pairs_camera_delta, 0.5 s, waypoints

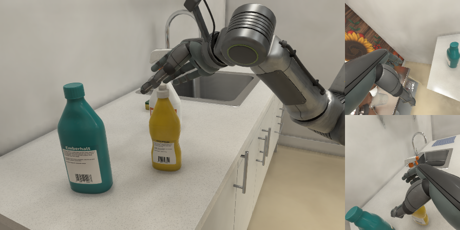R -43 -85 605, -78 49 39, 15 -46 88, 102, tips 18 -4 148, 25 116 149, 4 116 149, -15 116 145, -33 115 127. L -20 -141 241, 4 92 39, 95 -15 26, 114, tips 18 13 147, 25 -124 148, 5 -124 149, -15 -125 145, -33 -123 122. Camera 1308, -4 -92 -39

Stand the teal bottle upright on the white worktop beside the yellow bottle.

R: position x=-67 y=-17 z=-38 rotation rx=-1.8 ry=-0.2 rz=-6.1 thumb thumb_x=+0 thumb_y=+0 thumb_z=+0 index index_x=+0 index_y=+0 index_z=+0 middle middle_x=+0 middle_y=+0 middle_z=+0 ring ring_x=+0 ring_y=+0 ring_z=+0 little little_x=-1 little_y=+2 little_z=-1 | L: position x=+0 y=+0 z=+0
